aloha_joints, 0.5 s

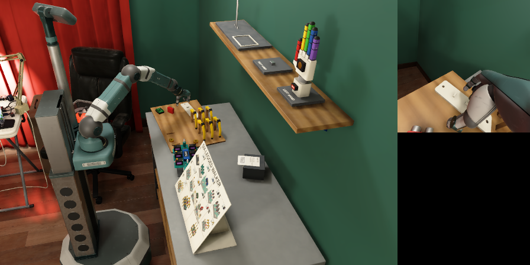R joints -41 52 75 12 24, 590 500 81, -8 25 -96, 92 38 2, 48, tips 15 4 124, 15 90 125, 7 43 74. Torso joints 602. Base. Camera 323 -1482 1258, 15 80 -58, 98 -18 0
[-0.718, 0.913, 1.314, 0.207, 0.416, 0.50, 0.015, 0.004, 0.124, 0.015, 0.090, 0.125, 0.007, 0.043, 0.074, 0.602, 0.000, 0.000, 0.000]

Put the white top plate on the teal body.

[-0.667, 1.044, 1.132, 0.259, 0.480, 0.51, 0.015, 0.003, 0.124, 0.015, 0.091, 0.125, 0.007, 0.043, 0.074, 0.602, 0.000, 0.000, 0.000]
